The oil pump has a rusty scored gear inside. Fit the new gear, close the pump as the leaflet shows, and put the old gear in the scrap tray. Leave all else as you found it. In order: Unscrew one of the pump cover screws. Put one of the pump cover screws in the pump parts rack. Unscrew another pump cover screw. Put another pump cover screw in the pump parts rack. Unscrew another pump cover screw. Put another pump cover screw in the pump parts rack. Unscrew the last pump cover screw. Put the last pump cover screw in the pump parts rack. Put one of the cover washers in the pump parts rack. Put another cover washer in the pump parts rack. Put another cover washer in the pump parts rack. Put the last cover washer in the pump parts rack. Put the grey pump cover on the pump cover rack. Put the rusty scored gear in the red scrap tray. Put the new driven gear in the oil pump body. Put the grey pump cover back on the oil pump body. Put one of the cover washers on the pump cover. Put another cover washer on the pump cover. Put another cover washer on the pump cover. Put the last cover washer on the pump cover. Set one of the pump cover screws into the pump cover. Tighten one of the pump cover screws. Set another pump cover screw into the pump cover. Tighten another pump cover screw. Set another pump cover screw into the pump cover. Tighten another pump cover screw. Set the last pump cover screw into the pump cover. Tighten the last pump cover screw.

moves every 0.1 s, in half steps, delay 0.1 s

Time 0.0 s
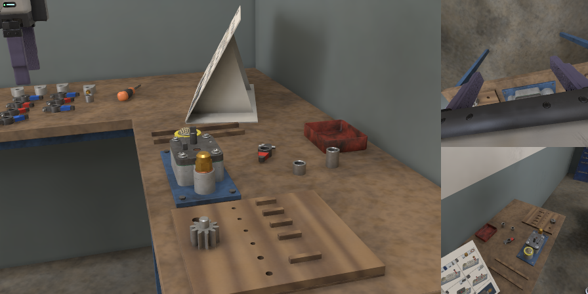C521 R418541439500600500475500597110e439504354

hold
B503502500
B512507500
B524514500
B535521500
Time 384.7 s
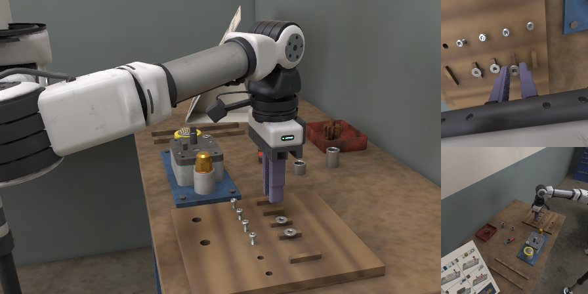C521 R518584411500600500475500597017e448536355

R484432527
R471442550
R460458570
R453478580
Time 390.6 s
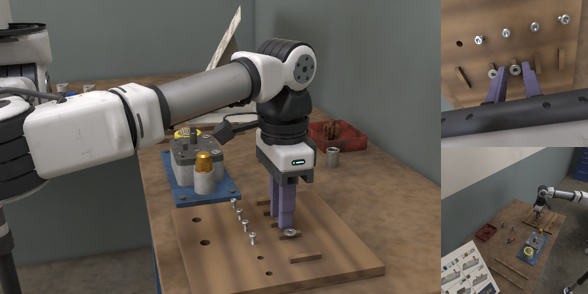C521 R520591402500600500475500597025e445541354

R500500500
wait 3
R499502502
hold
R499502502
hold
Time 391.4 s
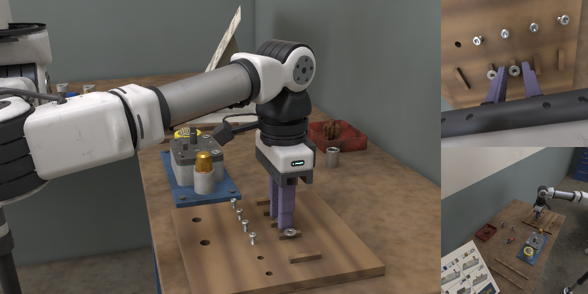C521 R520591403500600500475500597025e445541354

hold
hold
R500500500500500500495
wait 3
R500500500500500500495
hold
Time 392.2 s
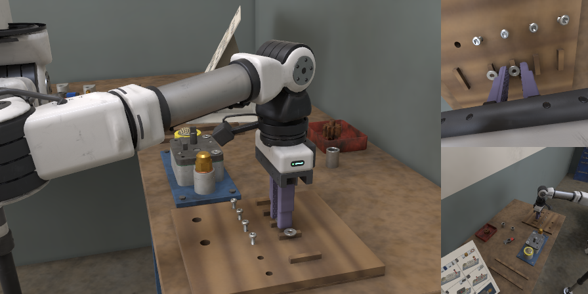C521 R520591403500600500475500597020e445541354

R500500500500500500495
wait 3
R500494500
R500488500
R500476500
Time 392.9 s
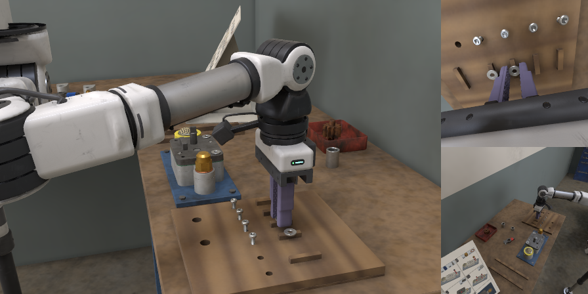C521 R520590403500600500475500597017e445541354

R499468502
R501456502501504498500
R499446504500508500500
R491436510500516500500
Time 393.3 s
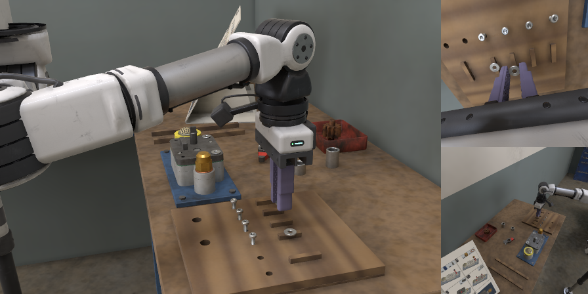C521 R520581403500600500478500598017e445536354

R481434524500522500500
R464444540500524500500
R451458555500522500500e488446507
R443474563500522500500e481434509
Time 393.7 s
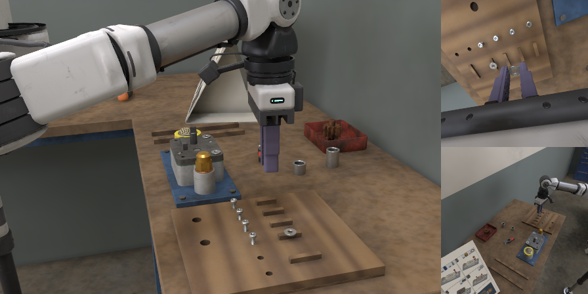C521 R514570409500600500492500600017e444530355

R437482568501524502500e485444510
R437490570501524502500e496470507
R436494572502524501500e507488506
R434498571502524501500
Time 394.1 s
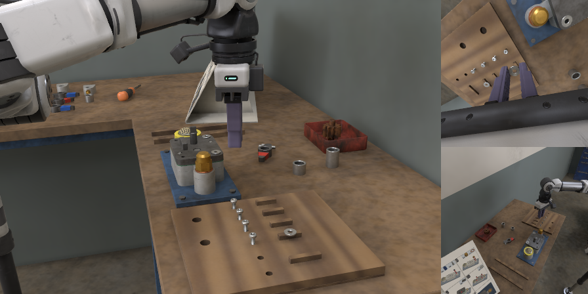C521 R502566424500600499509501600017e442519357

R435500569502524501500
R437500568500524500500
R439500568500524500500e523478521
R441500571501524502500e544498523
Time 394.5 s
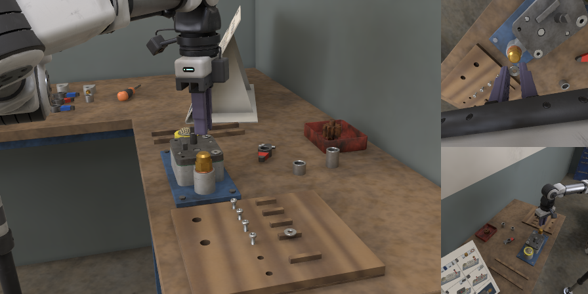C521 R488566438501600499527501596017e444514360

R446500574501522502500e556504528
R453500578502522501500e570502538
R461504580502522501500e578500549
R471516575502520501500e583514552
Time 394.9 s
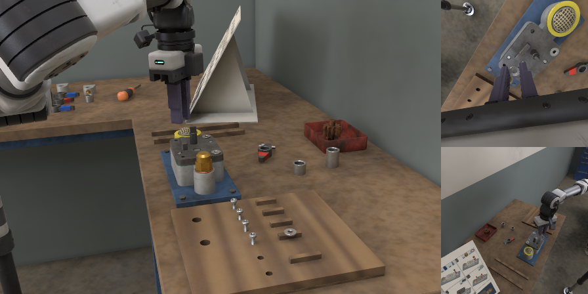C521 R478566455500600499543500590017e455513366

R478532562500514500500e571520551
R487544540e545516533
R495546517
R498540506
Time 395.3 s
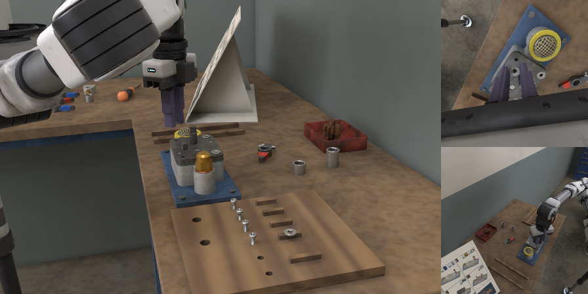C521 R474575466500600499550501587017e470516376

R499532502
R500520500
R500510500
hold
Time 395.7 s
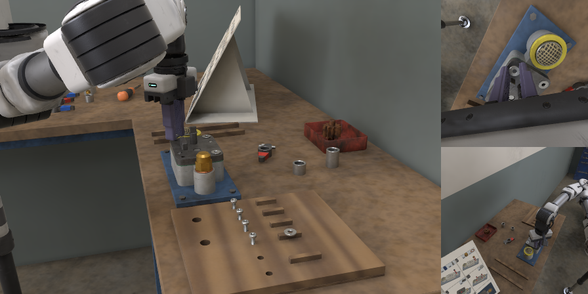C521 R474579466500600500550500587017e471518376

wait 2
R502502501
R501504502
R499504502
R499504502
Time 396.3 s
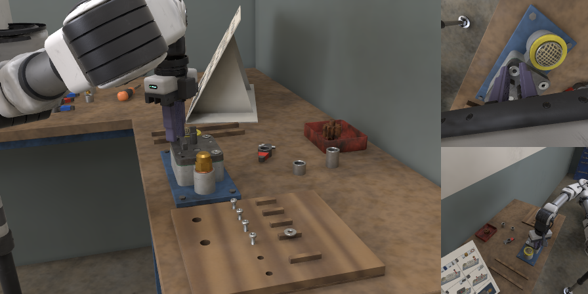C521 R474580466500600500550500587017e472518377

R500504500
hold
R500502500
hold
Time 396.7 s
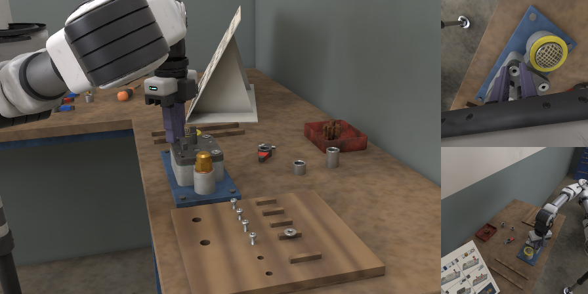C521 R474581467500600500550500587017e472518377

hold
R500500500500500500515
R500500500500500500507
hold
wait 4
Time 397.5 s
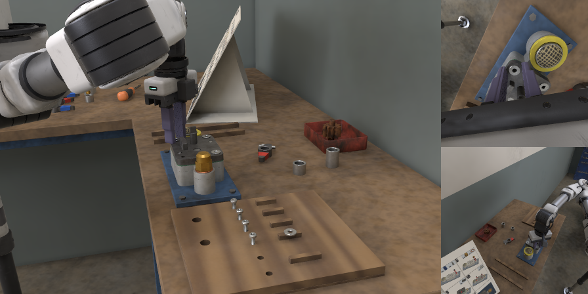C521 R474581467500600500550500587024e472518377

hold
R502494501
R502484501
R500470500
R499460498
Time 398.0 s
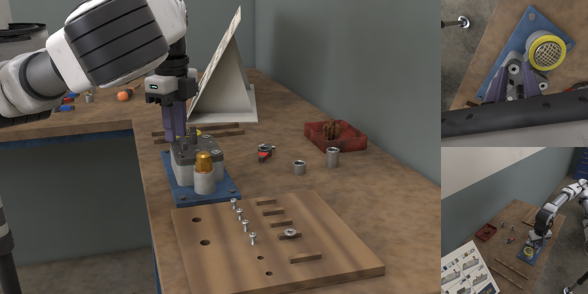C521 R474579467500600500550500587024e472518377

R506454487
R517452469
R530464446500496500500
R539480428500490500500
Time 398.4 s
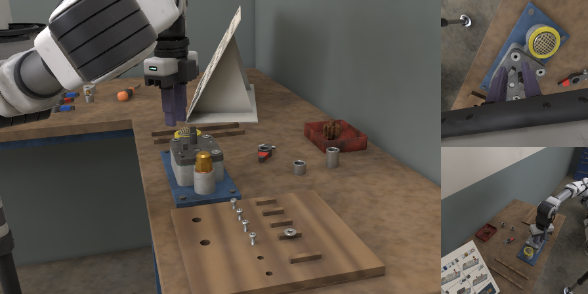C521 R476570464500600500550500587024e468516374

R543492419500482500500
R543500419500476500500e448542450
R547504422500474500500e439512458
R549504422498474499500e441500467
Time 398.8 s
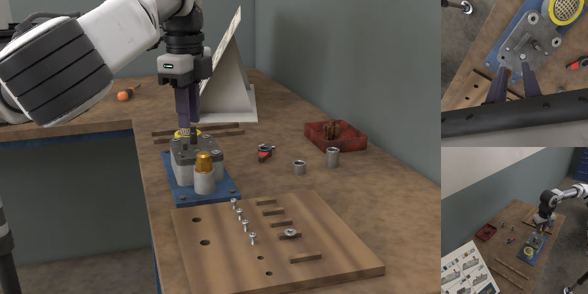C521 R484567447500600500539500592024e457525363

R553504421498474499500e445490474
R553504423498472499500e456500479
R555504424498472499500e467510483
R556506424500472500500e470498489
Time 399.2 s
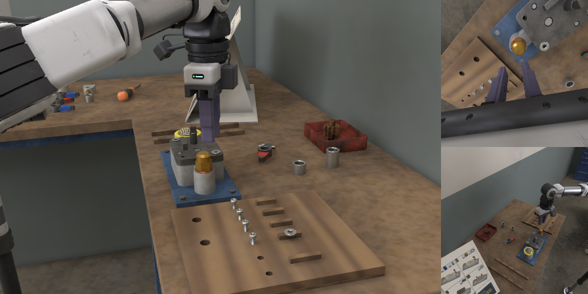C521 R495568431500600500521500598024e445525357

R558504425500474500500e475494493
R558502425498474499500e489508495
R559506429498474499500e502520494
R558510433501472498500
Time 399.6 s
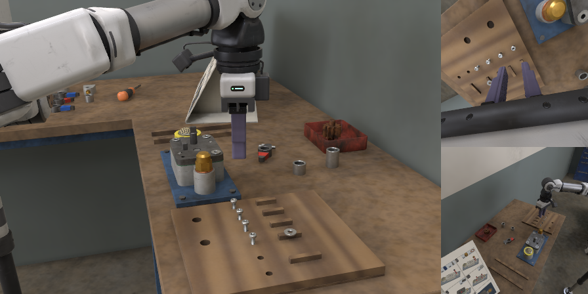C521 R508569412499600500499500600024e441527355

R556516433501472498500
R552526432498474499500
R543544443498480499500
R530562461498486499500
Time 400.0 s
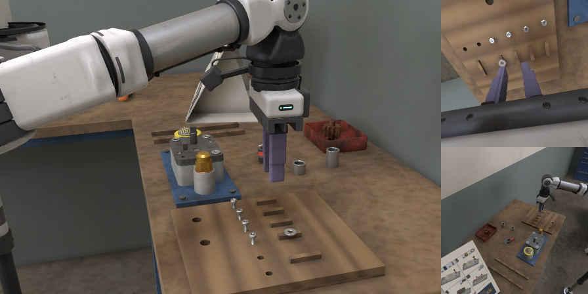C521 R518572400500600500481500598024e442531354

R518566480499492498500
R508562492
R501550498
R498538499500500500500
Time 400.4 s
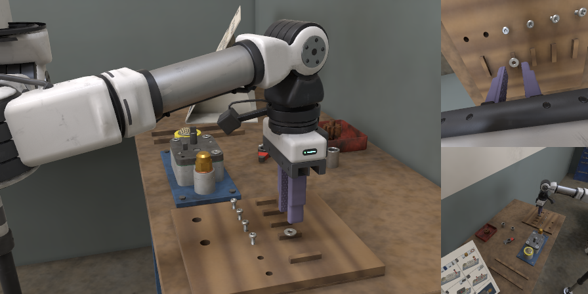C521 R522585394500600500475500597024e442538353

R500522500
R500512500
hold
hold
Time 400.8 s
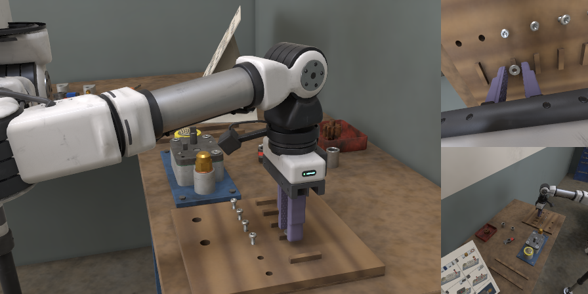C521 R522591394500600500475500597024e442541353

hold
R500500500500500500495
hold
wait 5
R500500500500500500495
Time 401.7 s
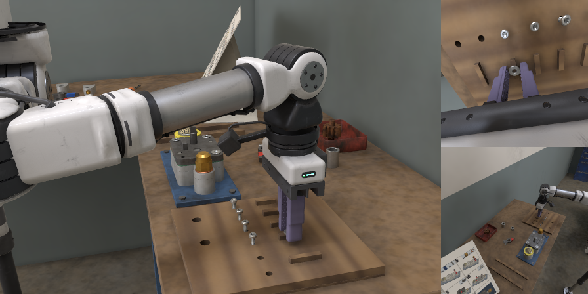C521 R522591394500600500475500597019e442541353

hold
R500500500500500500495
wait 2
R500494500
R499486502
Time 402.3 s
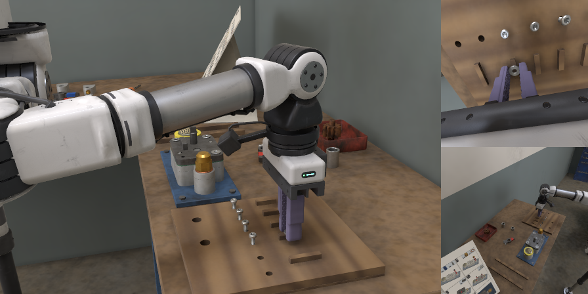C521 R522591394500600500475500597017e442541353

R499476502
R499468502
R499458502
R498448501
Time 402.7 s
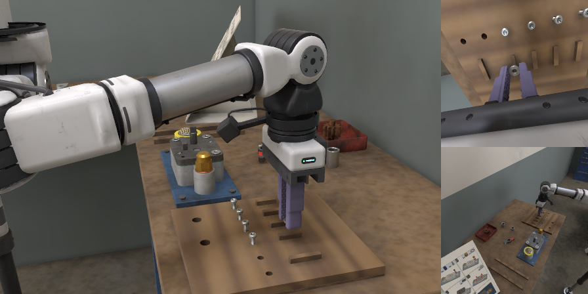C521 R522585394500600500475500597017e442539353

R494438507
R489434518
R471444538
R454460554
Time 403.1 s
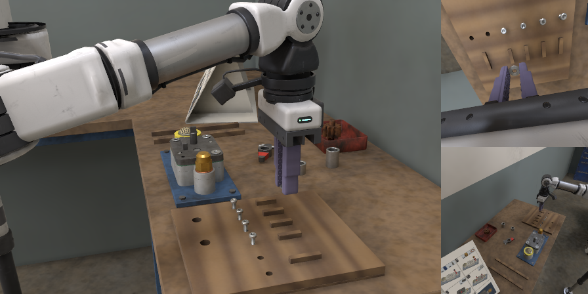C521 R520572397500600500475500597017e442533354

R443476561
R442486565
R442494565
R440500564
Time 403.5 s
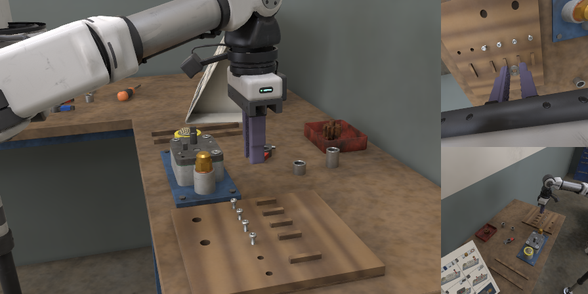C521 R507567412501600499475501597017e440528354

R440502566
R442500567
R444500567e510480509
R444500567e513476512
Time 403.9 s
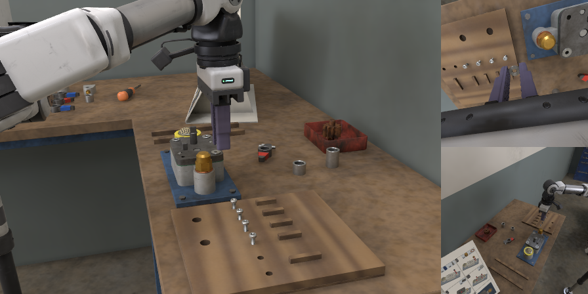C521 R495568426501600499475501597017e441525355

R441504569
R440508566
R448516560
R459522551
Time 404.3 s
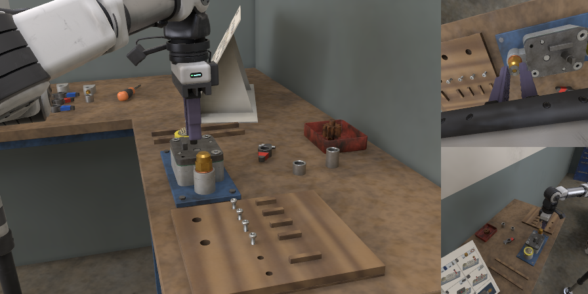C521 R483569440501600499475501597017e446521358

R472532534
R485540517
R495538505
R498530501e501506498
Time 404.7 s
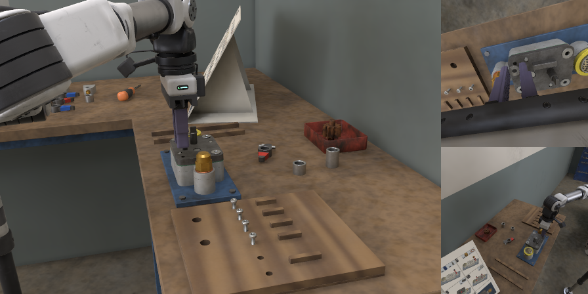C521 R479576445500600500475500597017e449522359

R500520500
R501510498
R502504499
hold
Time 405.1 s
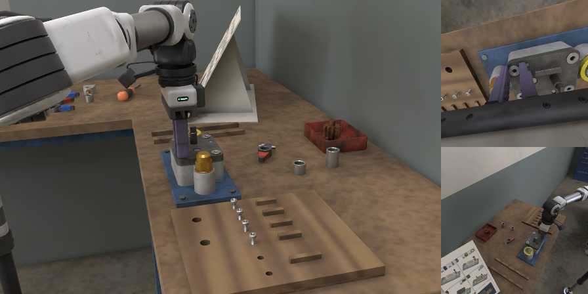C521 R479580444500600500475500597017e450523359

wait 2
R500502500
hold
R499504502
R499506502
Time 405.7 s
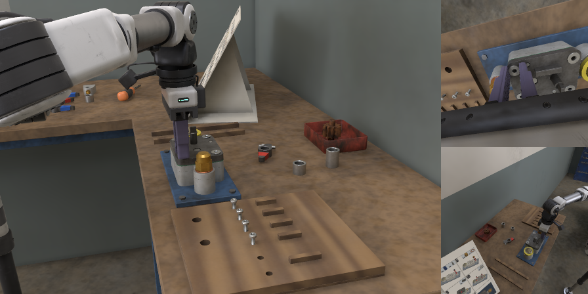C521 R479580444500600500475500597017e450523359

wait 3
R500500500500500500515
R500500500500500500508
hold
hold
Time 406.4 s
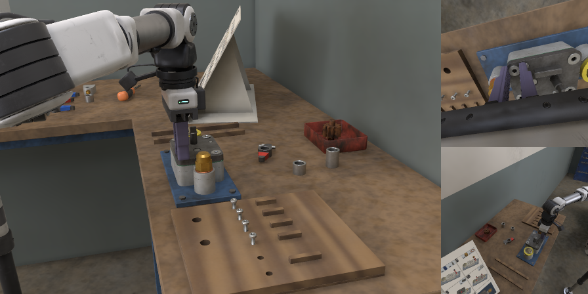C521 R479581445500600500475500597017e450523359

hold
hold
R500500500500500500495
hold
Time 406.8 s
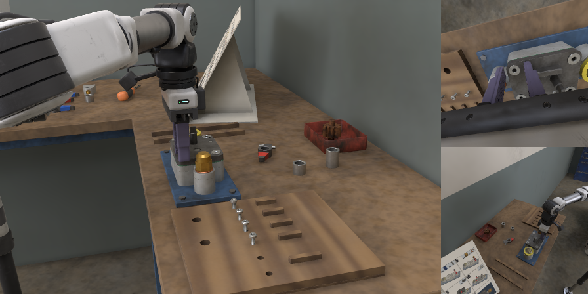C521 R479581445500600500475500597025e450523359

hold
hold
hold
hold
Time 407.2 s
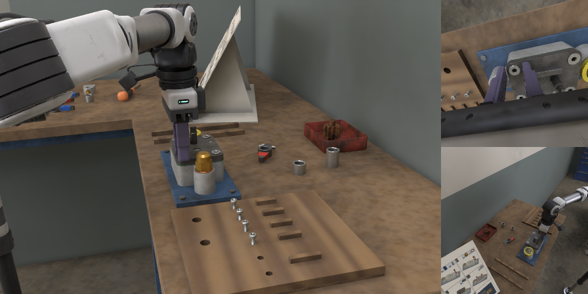C521 R479581445500600500475500597027e450523359

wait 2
R500494500500500500495
R502484501
R502474499
R503466497
R512458487
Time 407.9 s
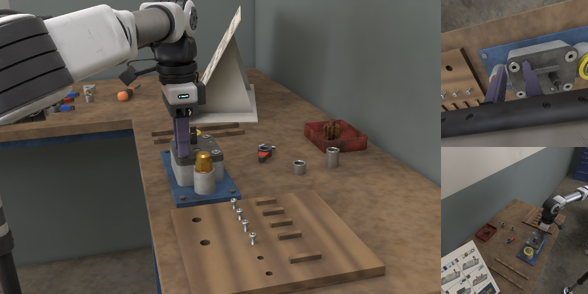C521 R480577444500600500475500597022e449521359

R523456475
R539468457
R552484442
R558498435500500500503e475518485
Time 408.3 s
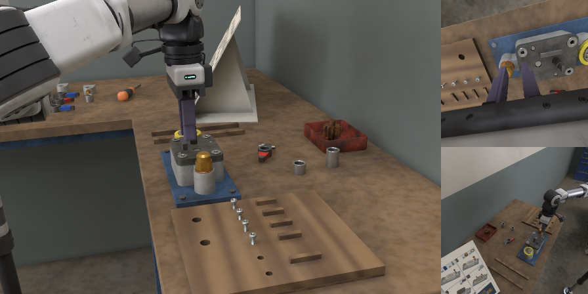C521 R486569438500600500475500597022e445523357

R560506434
R558516435
R553528438
R539546449498500499495
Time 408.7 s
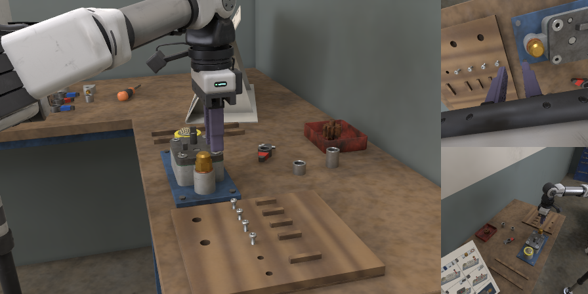C521 R498571424500600500475500597025e441528354

R525562463
R510566480
R503560490500500500505
R499546498
